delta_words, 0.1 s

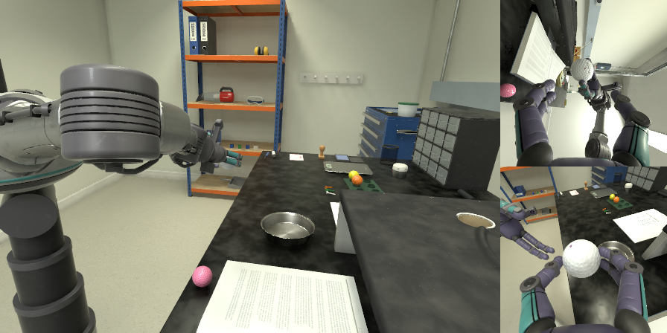R -46 182 623, 37 42 83, 91 0 -41, 38, tips 0 -27 96, 8 21 97, -8 22 97. L -90 182 691, 57 0 -82, 0 -100 0, 62, tips 0 37 97, 8 -36 97, -8 -36 97. Camera 433, 1 30 95, 100 -2 0

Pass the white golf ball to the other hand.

R left 2 away 3 ccw 1 close 15t500507499i500494499m500494499 L right 2 near 4 tipaway 0 open 1t500500500i500500500m500500500
